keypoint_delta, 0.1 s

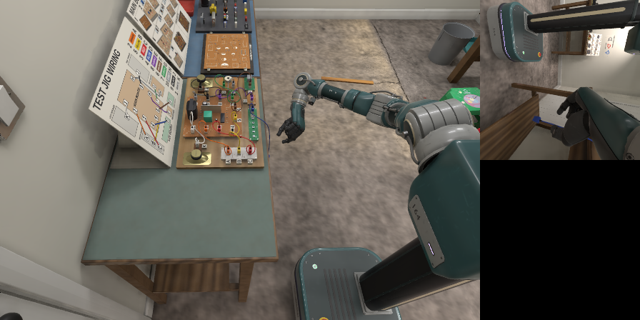R 182 879 724, -69 66 -31, 42 1 -91, 13, tips 15 27 124, 15 66 125, 6 44 74, -10 40 66, -21 39 60. Base. Camera 1550, 1 82 57, 100 -1 0

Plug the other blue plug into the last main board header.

R498505498502500496499500504t500500500i500500500m500500499r500500500l500500500 B500500500
